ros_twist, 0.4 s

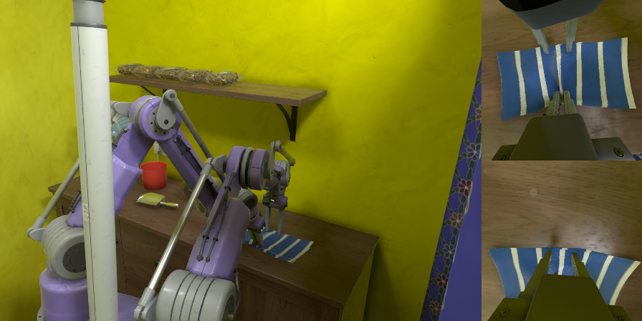R 645 5 815, 1 0 -100, -1 -100 0, 39. L 534 6 816, 46 -1 -89, -2 -100 0, 8. Camera -427 -512 1508, 80 50 -34, 53 -85 2

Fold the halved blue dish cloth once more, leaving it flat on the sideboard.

right_twist: {linear: {x: 0.007, y: 0.000, z: 0.011}, angular: {x: 0.00, y: 0.00, z: 0.00}}
right_gripper: {position: 0.040}
left_twist: {linear: {x: 0.000, y: 0.000, z: 0.000}, angular: {x: 0.00, y: 0.00, z: 0.00}}
left_gripper: {position: 0.006}
